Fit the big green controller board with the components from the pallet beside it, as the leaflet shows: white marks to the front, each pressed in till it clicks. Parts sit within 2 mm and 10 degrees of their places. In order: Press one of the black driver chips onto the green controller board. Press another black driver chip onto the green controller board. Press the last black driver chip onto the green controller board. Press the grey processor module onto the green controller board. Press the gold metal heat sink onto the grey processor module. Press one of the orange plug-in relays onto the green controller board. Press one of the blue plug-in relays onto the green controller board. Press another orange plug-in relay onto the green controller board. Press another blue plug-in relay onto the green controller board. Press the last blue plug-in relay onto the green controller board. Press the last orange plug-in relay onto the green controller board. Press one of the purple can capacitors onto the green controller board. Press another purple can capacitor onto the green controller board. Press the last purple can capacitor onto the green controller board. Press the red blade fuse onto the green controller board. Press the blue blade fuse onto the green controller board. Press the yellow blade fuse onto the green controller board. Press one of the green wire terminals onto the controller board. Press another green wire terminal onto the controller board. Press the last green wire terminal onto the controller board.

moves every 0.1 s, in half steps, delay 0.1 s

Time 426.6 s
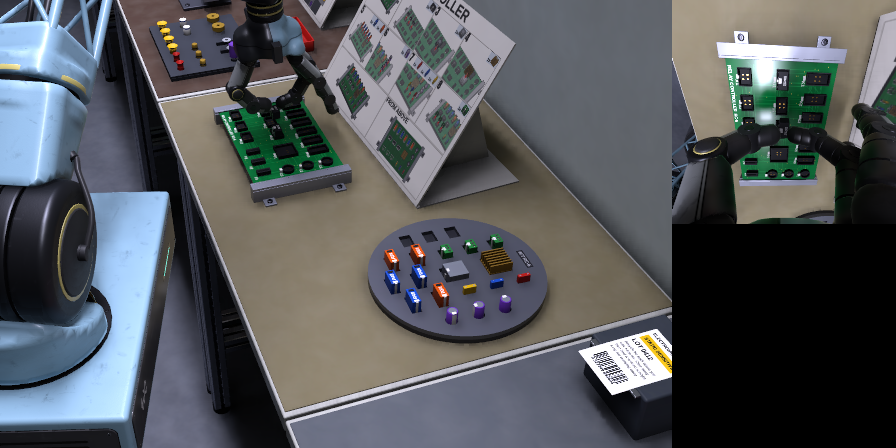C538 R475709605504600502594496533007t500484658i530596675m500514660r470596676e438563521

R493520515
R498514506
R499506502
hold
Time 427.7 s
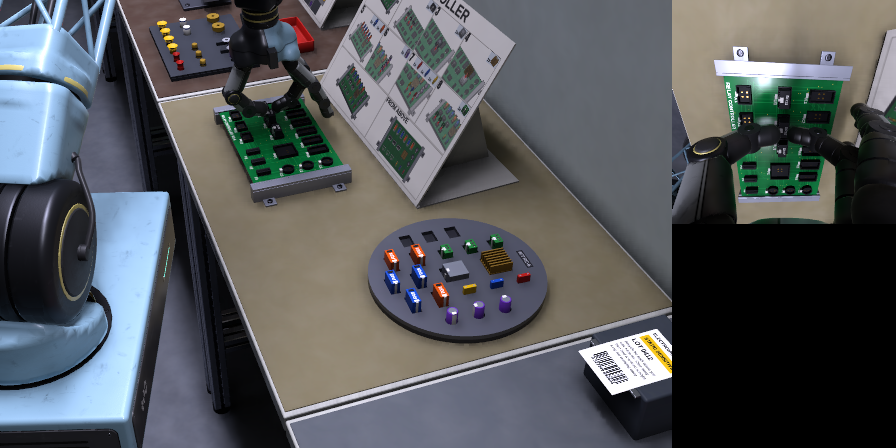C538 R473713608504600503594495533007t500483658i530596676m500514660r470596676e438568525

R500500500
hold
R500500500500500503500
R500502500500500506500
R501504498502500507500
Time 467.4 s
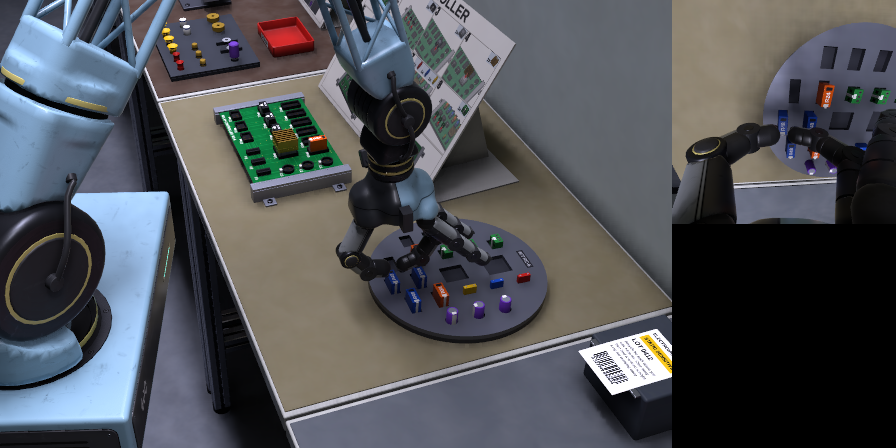C538 R523714503506600502595494529008t500483658i530622659m500515660r470623659e479539479

R499518502
R498510499
hold
R500502500
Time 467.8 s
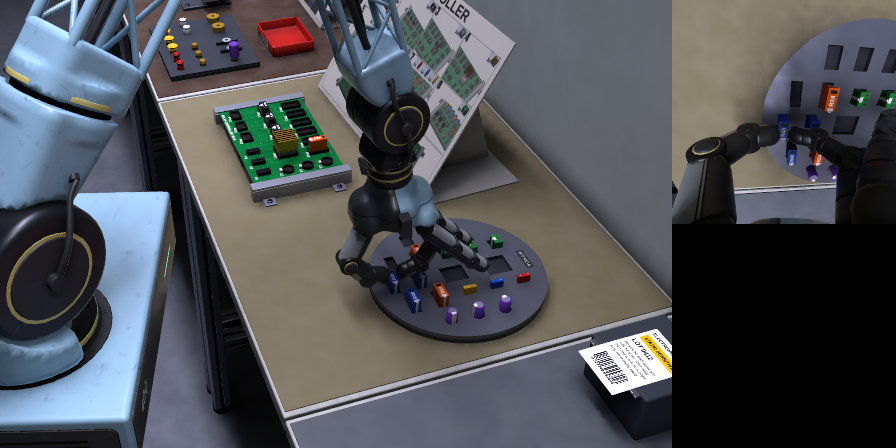C538 R523717503506600501595494529008t500483658i530622659m500515660r470623659e481541481

hold
hold
Rt500502500i500502498m500499500r500502498
Rm500498499
Rt500504498i500499500m500493497r500499500
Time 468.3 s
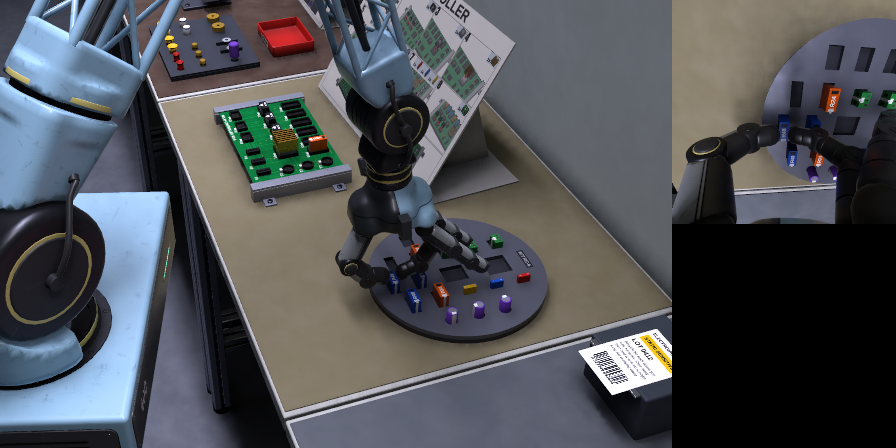C538 R523718503506600501595494529008t500483658i530622659m500515660r470622659e481541481

Rt500502499i500498502m500496498r500498502
R500498500t500502499i500498502r500498502
R500494500t500503499m500496499r500499500
R500486500t500503498i500499501m500495498r500499501
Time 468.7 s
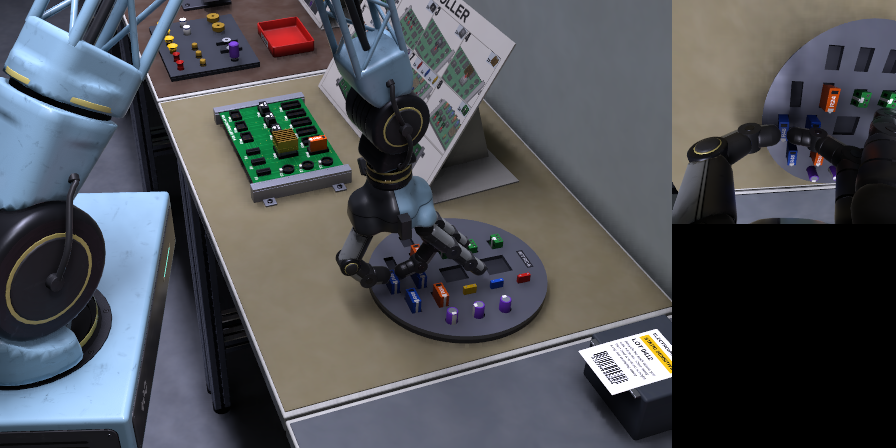C538 R523717503506600501595494529006t500484658i530618663m500513659r470619662e481541481

R500474500t500504498i500497502m500494498r500497502
R500468500t500505498i500496503m500493497r500493505
R497472500t500505497i500495503m500492496r500495504
R500476500t500506497i500497502r500498502
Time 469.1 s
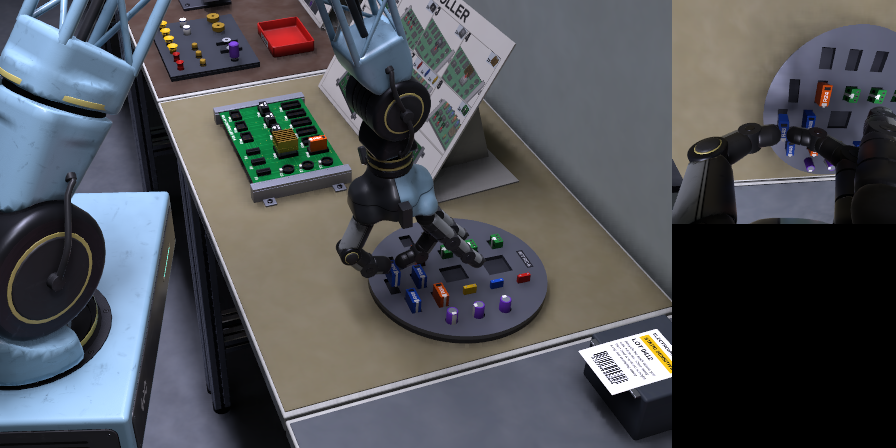C538 R523712503506600501595493529005t500484658i530613667m500513660r470611668e478538479

R501484498t500505497i500498501r500501500
R501490498m500493497r500499501
R500496500i500501499r500498501
Rt500504498m500494497r500498501
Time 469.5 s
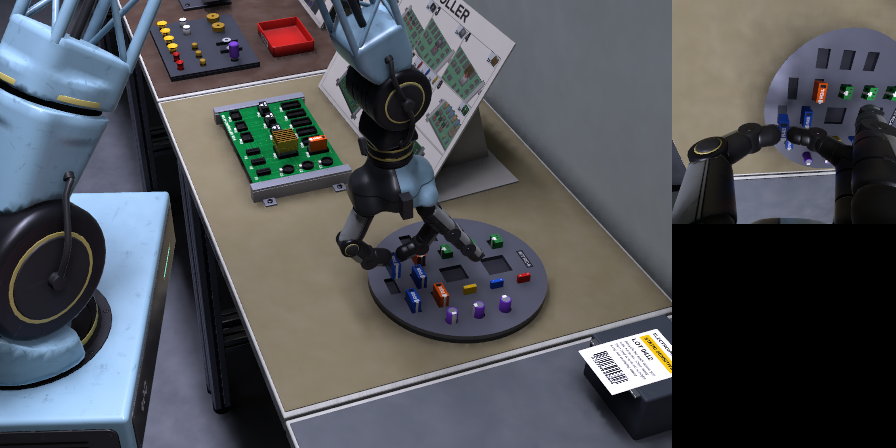C538 R523709503506600501595494529005t500484658i530605672m500513660r470610669e475535477

Rr500499501
Rr500496502
R499496502m500495497
R496478507i500506496m500495498r500498501
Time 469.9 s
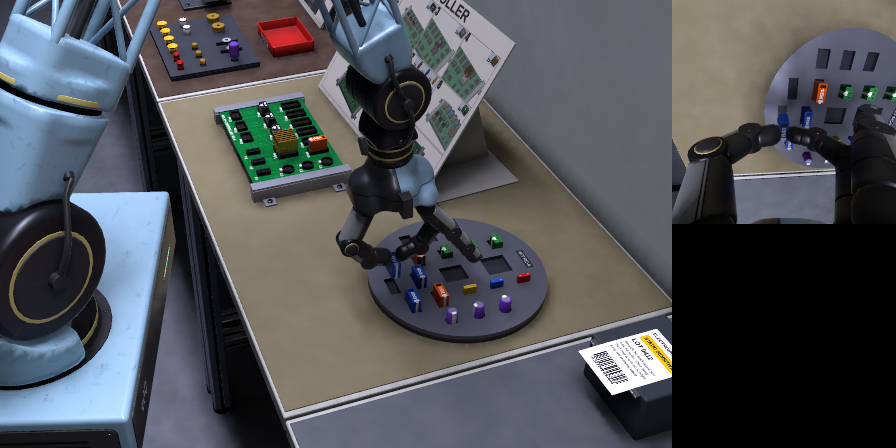C538 R523709503506600501595494529005t500484658i530603673m500513660r470606671e475535478

R493460520500504500500i500507496r500497501
R482456545500514500500e455484504
R475464573500526500500t500503498i500506496e451492521
R470476588498534499500r500497501e455502535
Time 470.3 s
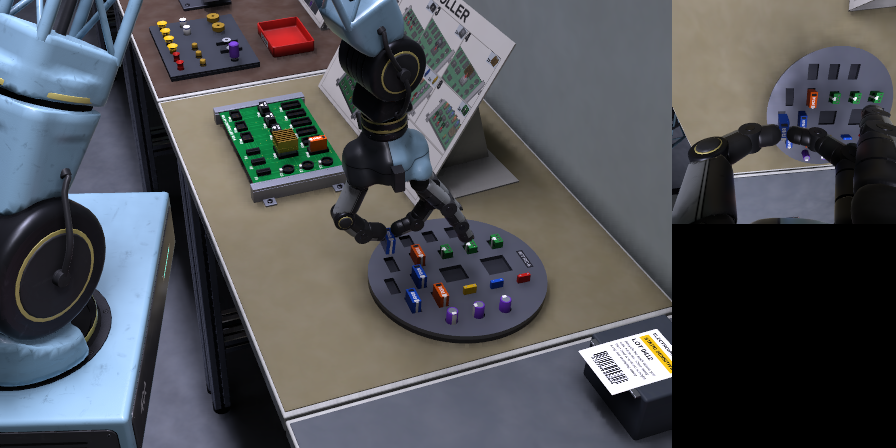C538 R521701510507600501597493522005t500485658i530608670m500514660r470602673e468532477

R469484589498540499500r500499501
R469490589500548500500i500501499m500496498r500501500
R468494591501552498500i500501499
R468496593501556498500r500501499
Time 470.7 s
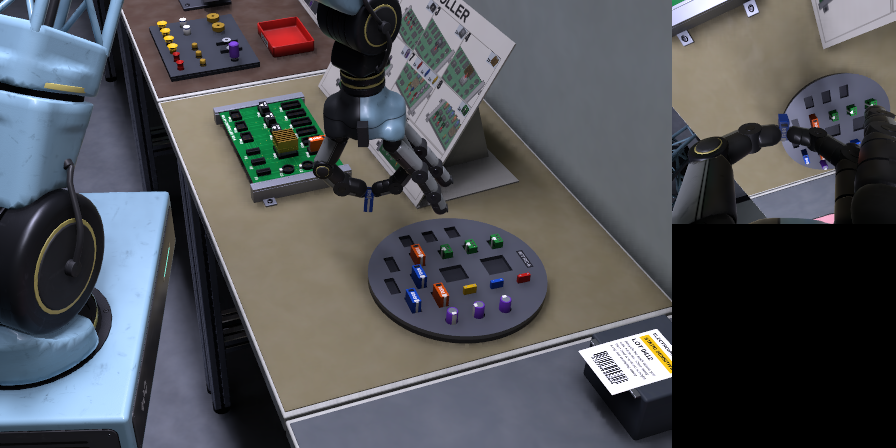C538 R514698530507600498599493489005t500485658i530610669m500514660r470602673e458534486

R467496595501560498500i500499501r500501499
R467498598498562499500
R466500599498562499500
R464502601500562497500i500502498
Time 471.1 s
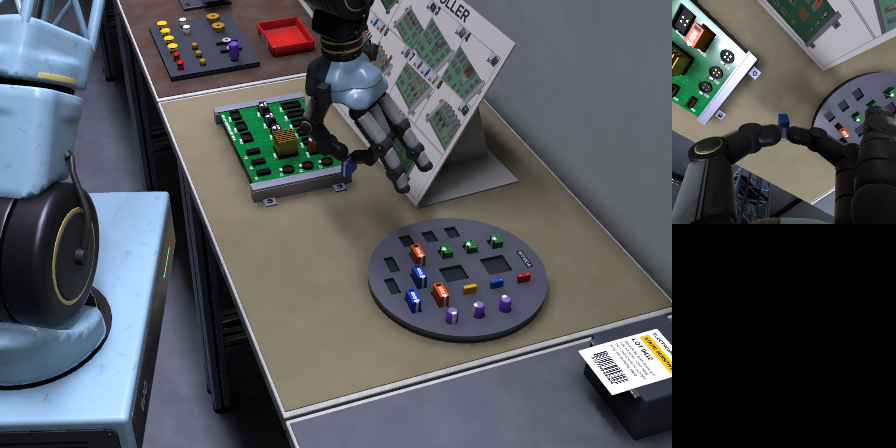C538 R507697550506600495584492446005t500485658i530610669m500514660r470603672e445542501

R466504599501560498500
R466506599501554498500
R467510598500550500500
R465516596500542500500
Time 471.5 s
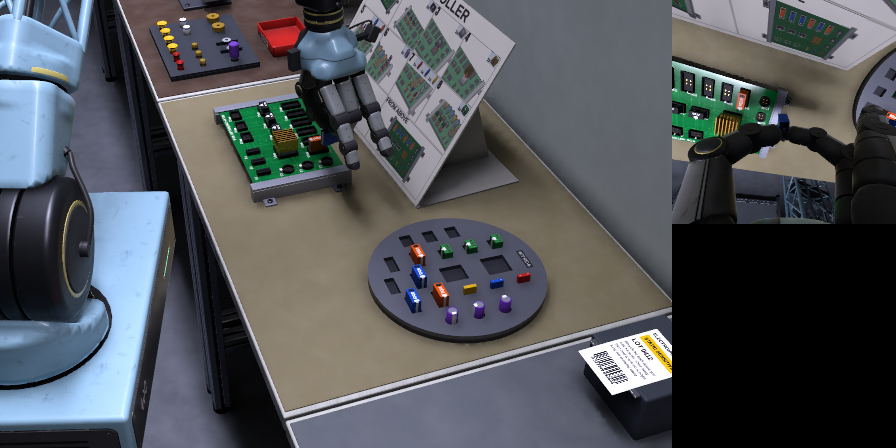C538 R499698572504600492553491416005t500485658i530607671m500514660r470603672e434553514

R469524589500534500500
R475532573501522498500
R483538554
R491536532
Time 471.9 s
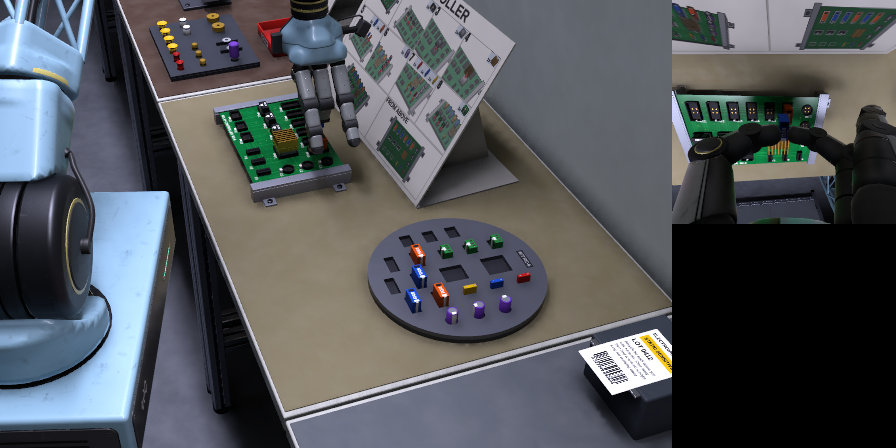C538 R493704590503599490533490406005t500485658i530607671m500514660r470603672e429567524

R497530513
R499520502
R498512499
R500506500
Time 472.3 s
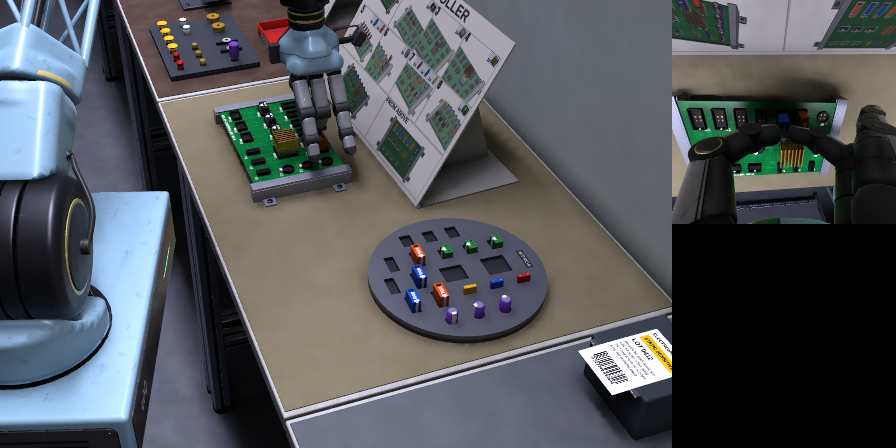C538 R492710593503600491533490406005t500485658i530607671m500514660r470603672e429573528

R501502498
hold
hold
hold
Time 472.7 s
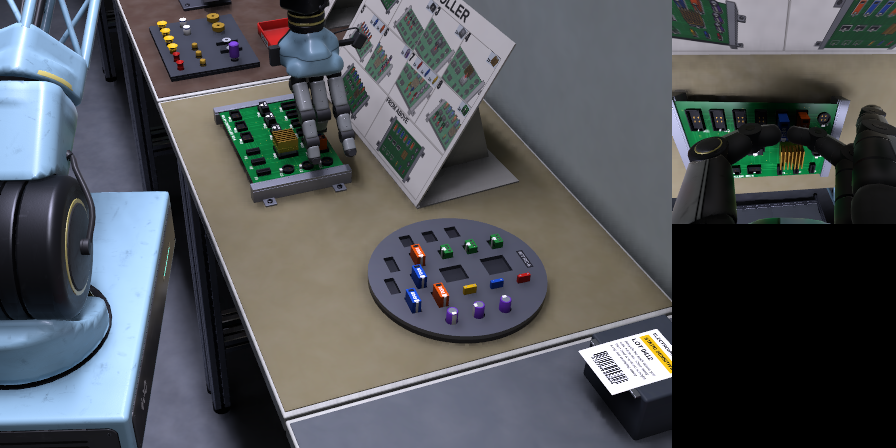C538 R492711593503600491534491406005t500485658i530607671m500514660r470603672e430573528

R499502502497500500500
R499504502494498498500e488520511
R498506499
R497506497497500500500
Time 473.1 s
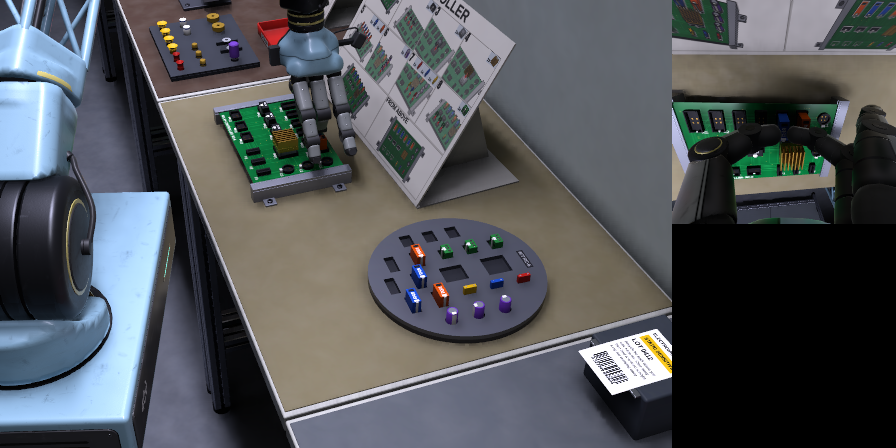C538 R492711593504599489534488407005t500485658i530607671m500514660r470603672e429575529

R503504500
R505504504500500500500
R500504503
R498506499t500502499m500495497
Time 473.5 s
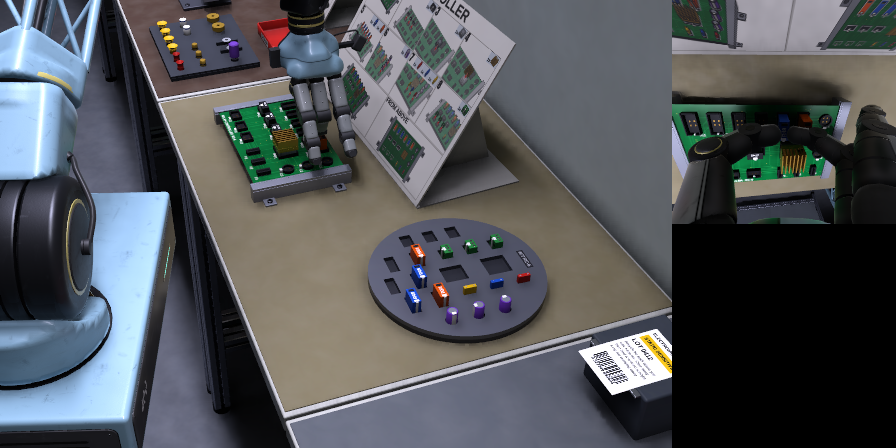C538 R492712593504599488534487407005t500485658i530607671m500514660r470603672e428576530

R498508499
R498510499i500505496r500499501
Rt500503499i500504497m500493497r500497501
Rt500504499i500503498m500492496r500495502
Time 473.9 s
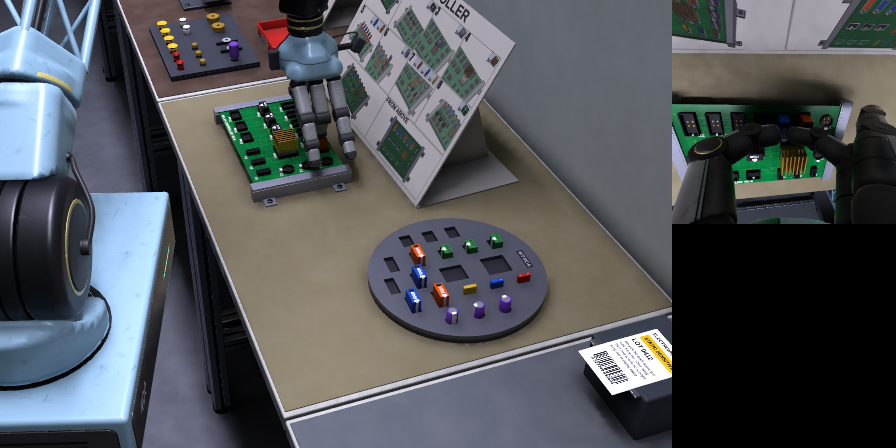C538 R492713593504599488534488407006t500485657i530606671m500514660r470602673e428577530

Rt500504498i500503498m500490495r500495502
Rt500505498i500503498r500496502
Rt500503499i500502499m500492497
R500504500t500501500i500501500m500497499r500501500
R500502500t500499500m500501500r500502499
R500500500i500499501
R501498498
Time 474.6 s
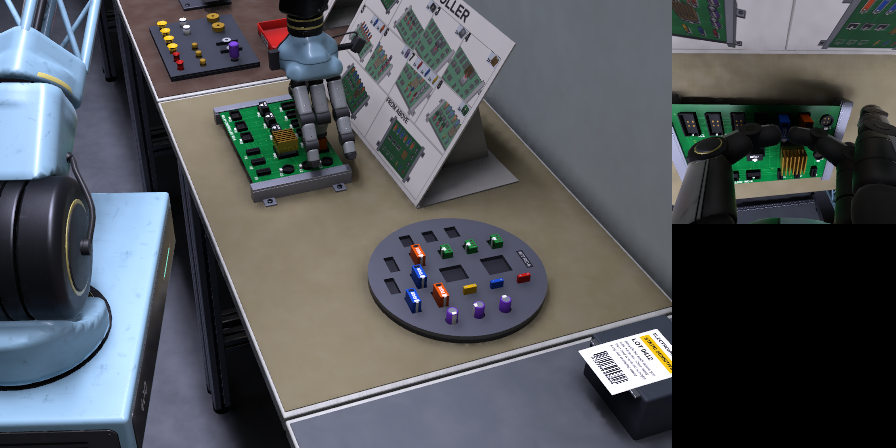C538 R492713593504599488534487407006t500485657i530606672m500514659r470598675e428577530

R501494498
R500488500t500499500i500505497r500507497
R498480499i500511492r500514492
R502474494t500499500i500513490r500518489
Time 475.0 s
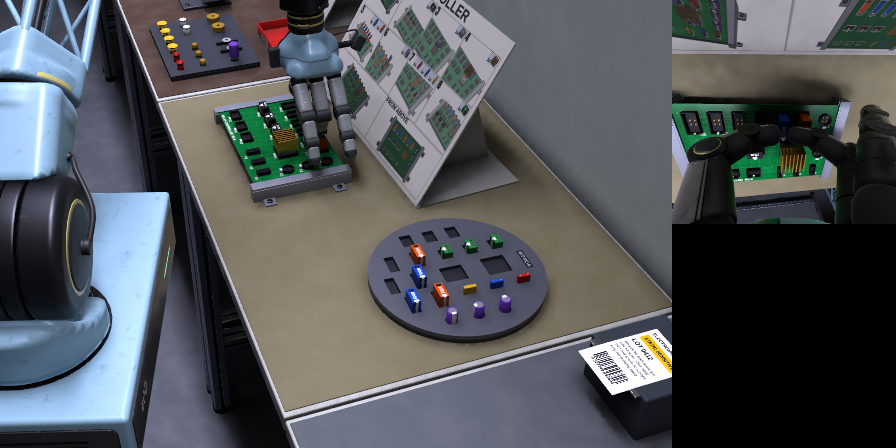C538 R492712593504599488534488407008t500484657i530608670m500515659r470602673e428576530

R516478472i500509493r500516489
R531486445r500512491
R543490421r500508493
R551492406500498500500i500505496
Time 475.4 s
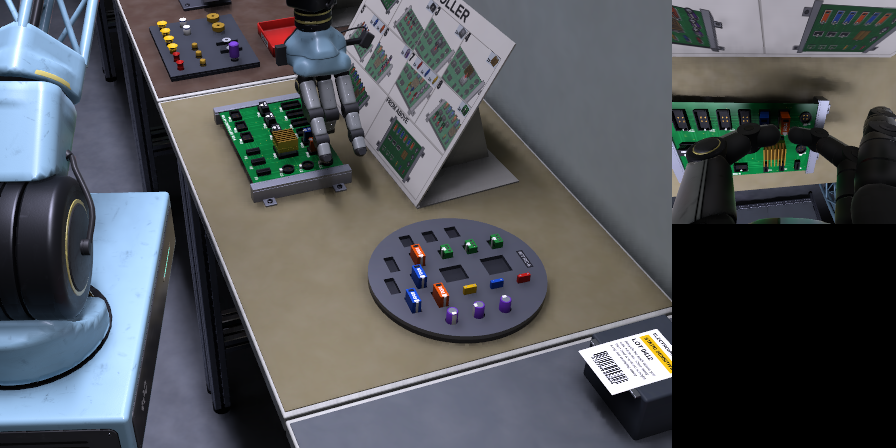C538 R497708585504599488534488407008t500483657i530614666m500515659r470620661e429571527

R553496401500490500500t500499501i500505496r500503497
R552498402500476500500i500505496
R549500405502454501500i500505496
R548500410503436503500i500505496e557450451
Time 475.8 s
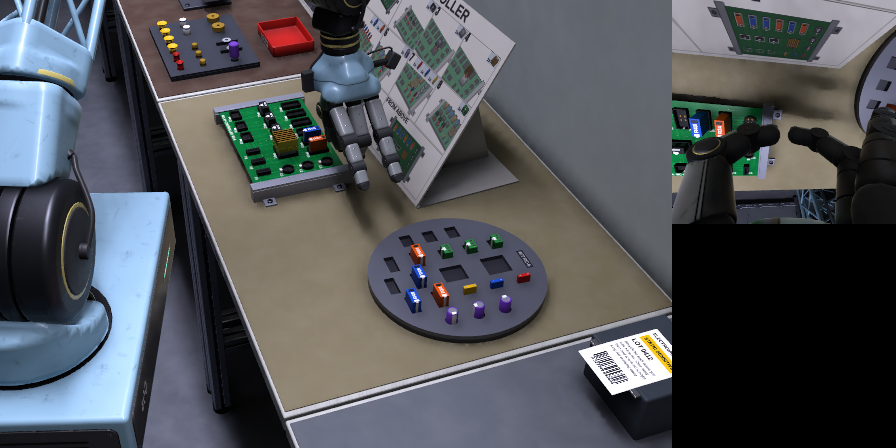C538 R508707564505599490547489412009t500483658i530617664m500515659r470624657e437560519

R546500415503426503500i500505496e565452448
R542500423502424501500i500505495
R540500429500426503500i500504496
R537500432502430504500i500504496
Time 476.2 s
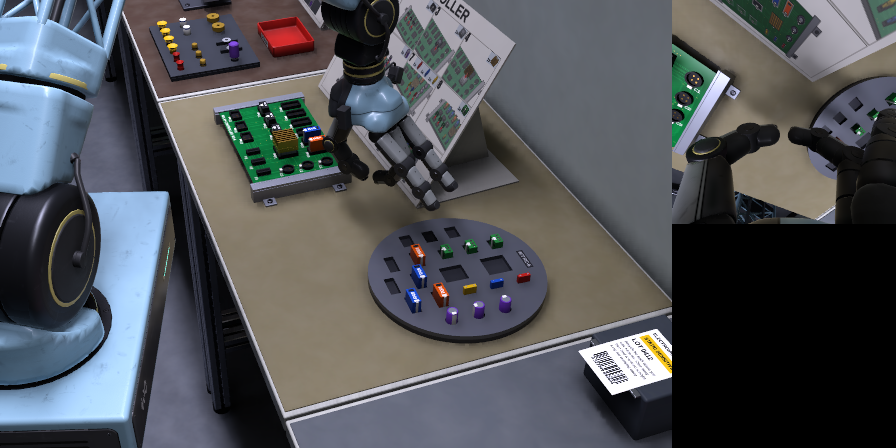C538 R517707547508600495586491450009t500483658i530621660m500515659r470624657e451550508

R534500435502434504500i500503497
R533502433500436506500
R536504433499440504500
R539506433500444503500i500503497
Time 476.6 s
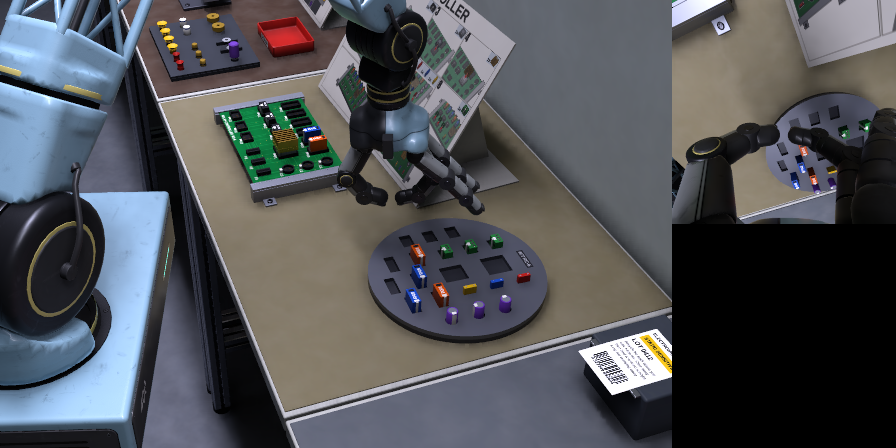C538 R525708533506600499600494498009t500483658i530619662m500515659r470624657e467543494

R536512436500454503500i500503497
R532518441500468503500i500503497
R522522458500484503500i500503497
R512520476i500503497
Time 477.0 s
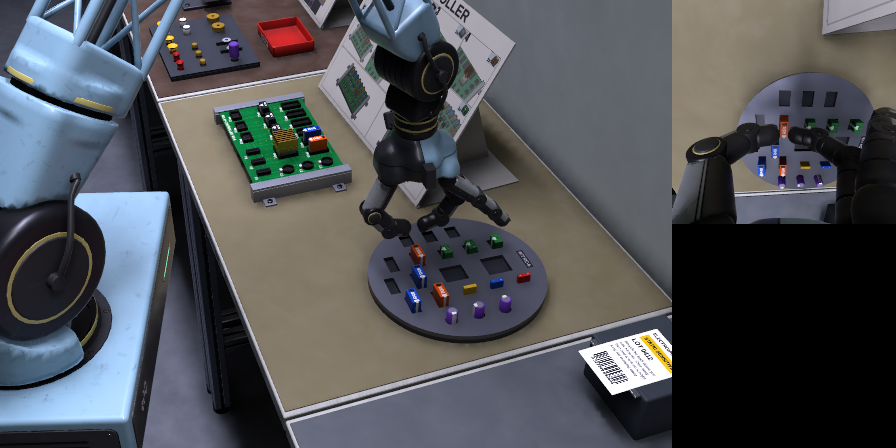C538 R532711520504600501596496529009t500483658i530617664m500515659r470624657e481542483

R505516488i500504496
R501510496
R501506498i500506495
hold
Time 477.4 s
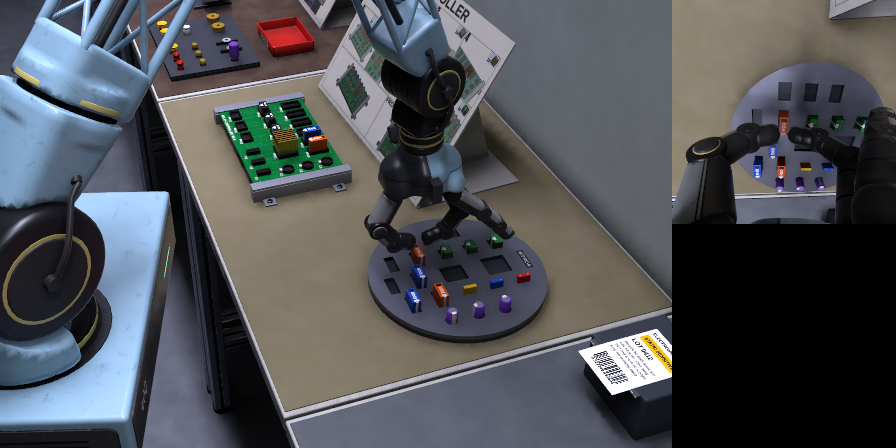C538 R533714518503600501596496529009t500483658i530615665m500515659r470624657e485544482

hold
Ri500505496
Ri500505496
R500508500i500505496
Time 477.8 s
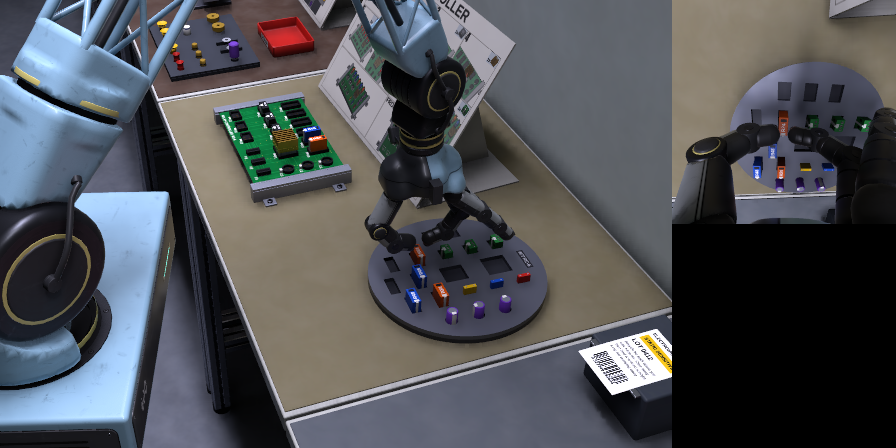C538 R533714518504600501596496529009t500483658i530619662m500515659r470624657e485544483

R501516498i500505496
R501516498
R500510500
hold
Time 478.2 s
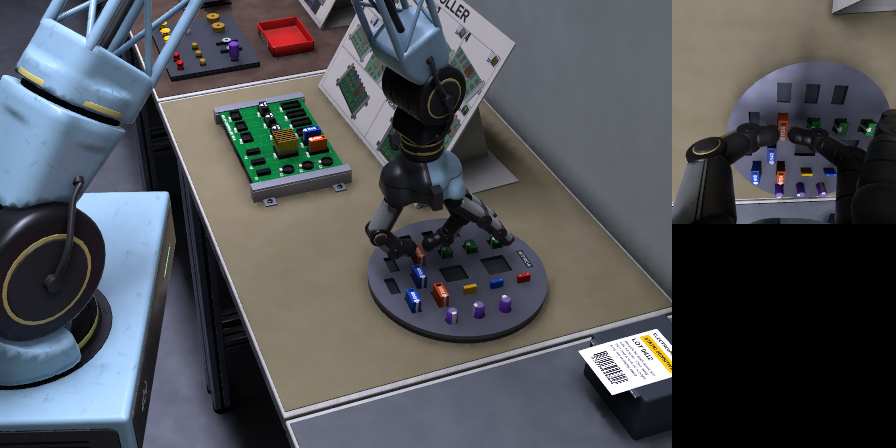C538 R534717518503600501596496529009t500483658i530623658m500515659r470624657e486546484

Ri500502498
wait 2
Rt500503500i500502498m500497501
Rt500502499i500501498m500498499r500499501
Rt500501500i500502498m500499501r500501500
Rt500501499m500499499
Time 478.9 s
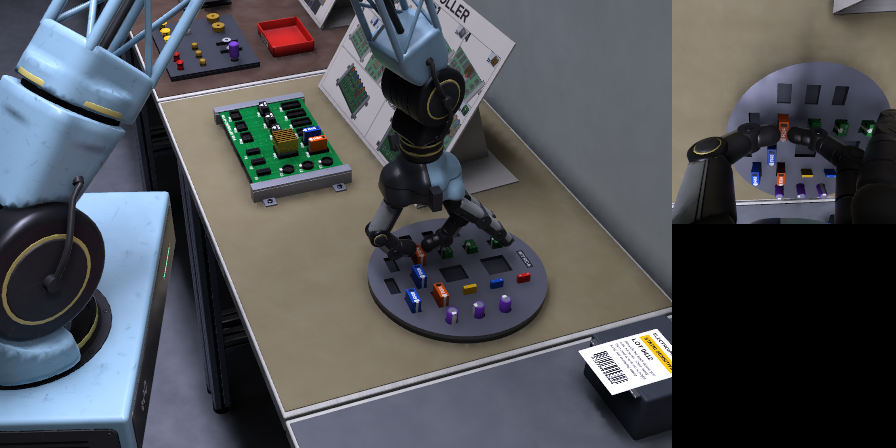C538 R533717518504600501596496529006t500484658i530622660m500514660r470624657e487546484

Rt500503498i500502498m500496498r500497503
Ri500499500m500495498r500493506
R498496499i500497502r500493506
R498490499i500497502m500494497r500492506
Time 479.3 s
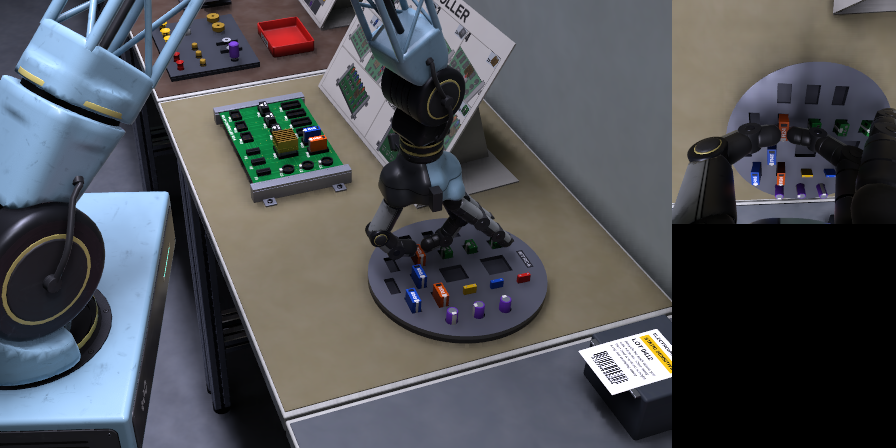C538 R533717518504600501596496529006t500484658i530619662m500513660r470622659e487546484

R500480500t500504498i500498502m500493497r500492506
R501472498i500498501m500492496r500492506
R501470498i500498501m500493497r500492505
R500472500i500497502r500492505
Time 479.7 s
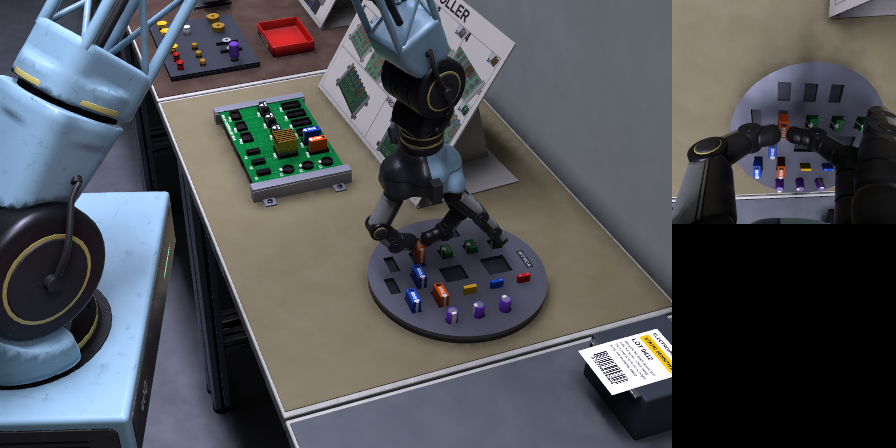C538 R533714518504600501596496529005t500484658i530612668m500513660r470613666e485544482

R499478502i500493504m500494497r500492505
R498488499i500493504r500492505
R500494500t500503498i500495503m500495497r500493504
Ri500496502r500497501
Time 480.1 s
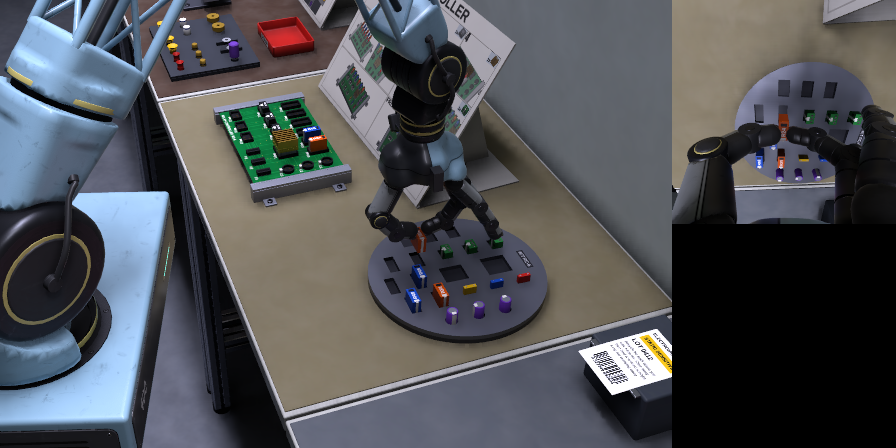C538 R533709518504600501596496529005t500484658i530605671m500513660r470604672e482541480

hold
Ri500499500m500496498
Ri500499500
R497488503500502500500r500501499
R494470510500508500500
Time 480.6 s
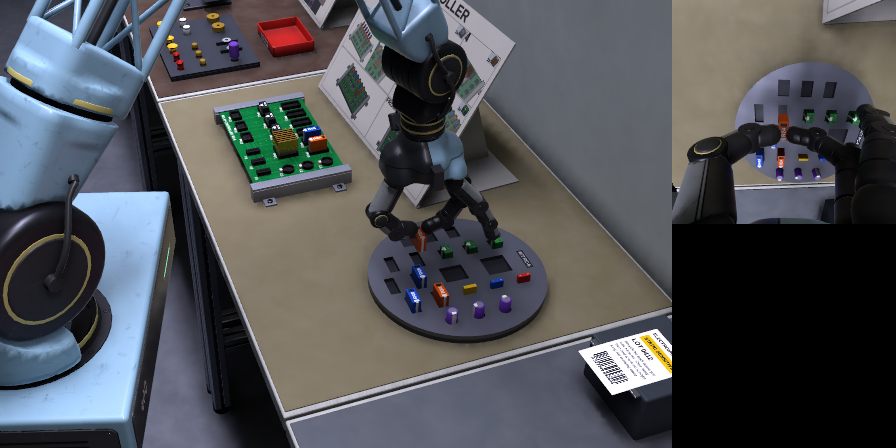C538 R533709518504600501596496529005t500484658i530602673m500513660r470600673e482541480

R484458528500520500500
R470460554498538499500i500501499r500502500
R461468574497552500500
R454480582500562500500
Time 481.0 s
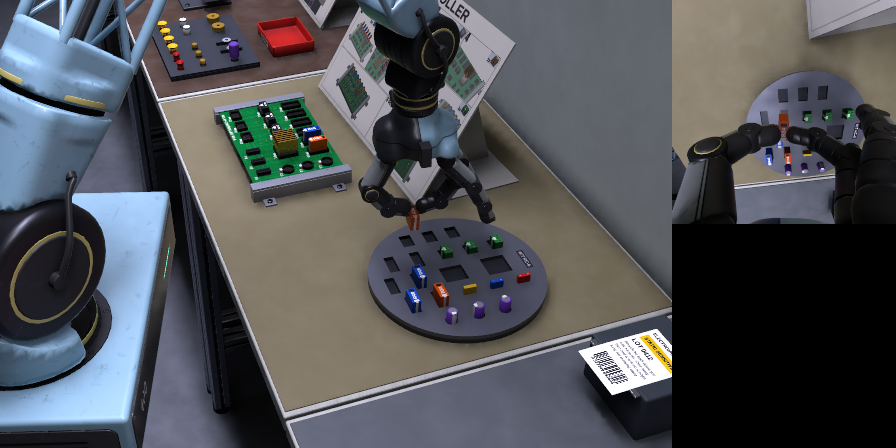C538 R530701524504600501599496513005t500484658i530601673m500513660r470602673e474538482

R457488582500568500500
R457490582500572500500i500501500r500501499
R454494582500576500500
R453496583500578497500
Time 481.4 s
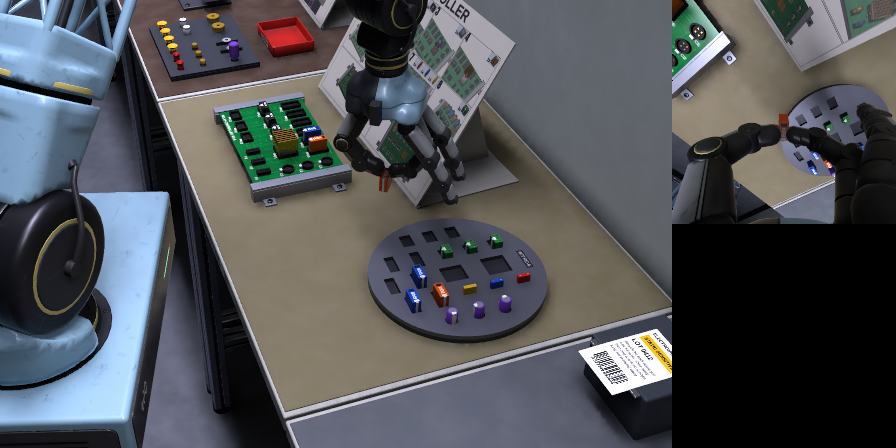C538 R521698541503600498593496463005t500484658i530602672m500513660r470603673e460541494

R454498585500576497500r500499500
R453500589500572500500
R453502589500566500500
R452504590501550498500e443546551
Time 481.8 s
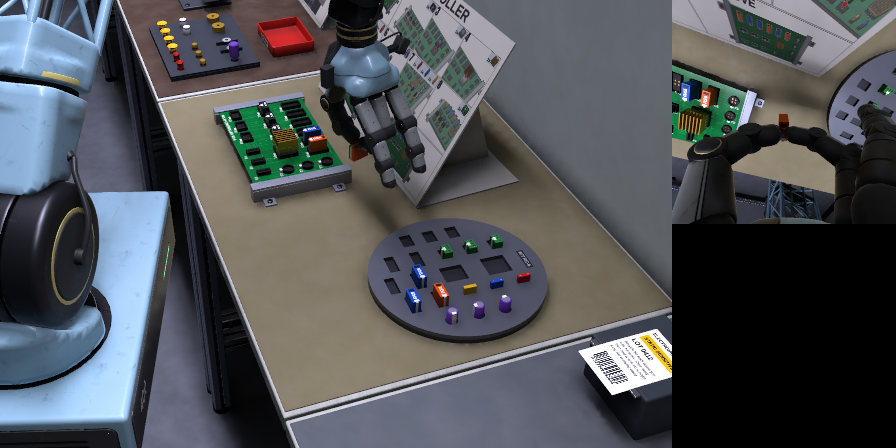C538 R510697560502600496558496419005t500484658i530603672m500513660r470602672e445548507

R451506592501532498500
R451510592500514500500
R453512589500504500500
R454518585
